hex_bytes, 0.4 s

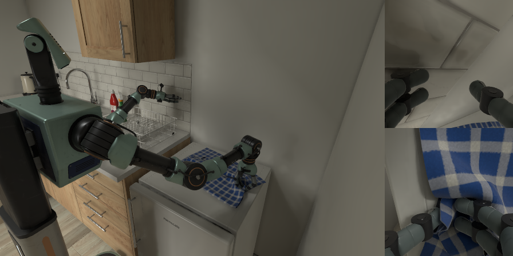R 266 662 786, 0 100 0, -81 0 58, 11, tips 0 -14 146, 12 14 146, -12 13 146. L -90 380 1311, 94 25 25, 34 -45 -83, 43, tips 0 31 145, 12 -29 147, -12 -30 147. Camera 683, 1 41 91, 100 -2 0

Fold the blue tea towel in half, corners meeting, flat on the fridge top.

8037E47F1800800800F328008407E88007CD7F18007D47F1800800800800800800A92800800800800800800800800800
